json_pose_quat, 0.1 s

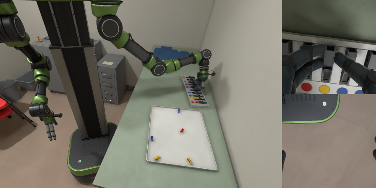R 116 -214 652, 15 3 -99, 98 9 15, 126, tips 0 -75 146, 12 74 147, -12 74 147. L 125 847 863, -3 10 -99, 96 -27 -6, 10, tips 0 15 145, 12 -13 146, -12 -13 147. Base. Camera 860 175 1476, -76 22 -62, 25 97 3
{"right": {"position": [0.116, -0.214, 0.652], "rotation": [0.044, 0.672, 0.736, 0.062], "gripper": 0.126, "thumb": [0.000, -0.075, 0.146], "index": [0.012, 0.074, 0.147], "middle": [-0.012, 0.074, 0.147]}, "left": {"position": [0.125, 0.847, 0.863], "rotation": [0.048, -0.797, -0.602, -0.017], "gripper": 0.010, "thumb": [0.000, 0.015, 0.145], "index": [0.012, -0.013, 0.146], "middle": [-0.012, -0.013, 0.147]}, "base": [0.000, 0.000, 0.000]}

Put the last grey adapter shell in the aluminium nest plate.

{"left": {"position": [0.125, 0.845, 0.857], "rotation": [0.047, -0.797, -0.602, -0.013], "gripper": 0.000, "thumb": [0.000, 0.007, 0.142], "index": [0.012, -0.006, 0.144], "middle": [-0.012, -0.007, 0.144]}}
